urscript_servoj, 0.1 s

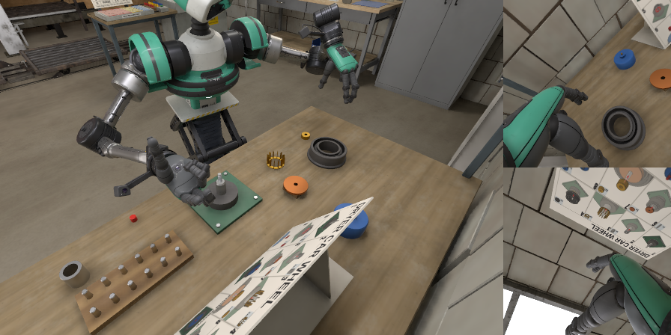R joints 46 52 -30 96 -58 -18 -55, 682 -336 1201, 51 -7 86, 84 27 -47, 96, tips 15 -12 123, 24 105 124, 6 106 125, -10 40 66, -21 39 60. L joints 70 53 -29 116 61 -105 40, 499 247 1104, 0 0 -100, -100 0 0, 96, tips 15 12 123, 24 -105 124, 6 -106 125, -10 -40 67, -21 -39 59. Torso joints 230. Base. Camera 985 -397 1471, -61 41 -68, 55 83 0
servoj([0.8047, 0.8996, -0.5214, 1.6703, -1.0050, -0.3098, -0.9579]) # right
rq_move(0) # right
set_thumb([0.015, -0.012, 0.123]) # right
set_index([0.024, 0.105, 0.124]) # right
set_middle([0.006, 0.106, 0.125]) # right
set_ring([-0.010, 0.040, 0.066]) # right
set_little([-0.021, 0.039, 0.060]) # right
servoj([1.2276, 0.9298, -0.5045, 2.0323, 1.0582, -1.8346, 0.6924]) # left
rq_move(0) # left
set_thumb([0.015, 0.012, 0.123]) # left
set_index([0.024, -0.105, 0.124]) # left
set_middle([0.006, -0.106, 0.125]) # left
set_ring([-0.010, -0.040, 0.067]) # left
set_little([-0.021, -0.039, 0.059]) # left
set_torso([0.230])
set_base([0.000, 0.000, 0.0000])

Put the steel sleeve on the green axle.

servoj([0.7664, 0.8945, -0.4129, 1.6199, -0.8152, -0.6416, -0.7356]) # right
set_middle([0.005, 0.106, 0.125]) # right
set_index([0.024, -0.106, 0.124]) # left
set_middle([0.005, -0.106, 0.125]) # left
set_ring([-0.010, -0.040, 0.066]) # left
